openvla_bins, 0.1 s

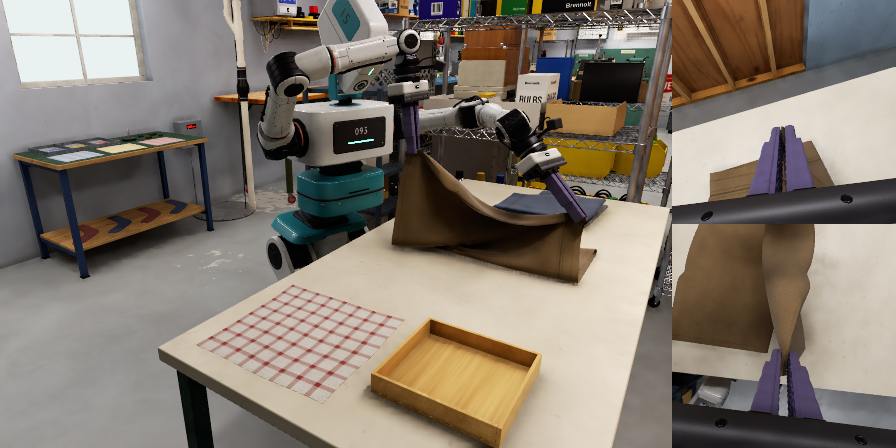R 200 -195 1235, 12 96 26, -61 28 -75, 9. L 545 -20 1074, 47 84 -27, -74 21 -64, 5. Base. Camera 499, -2 -94 -34

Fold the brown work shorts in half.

133 125 134 130 128 130 0 130 127 131 125 127 129 0 128 128 128
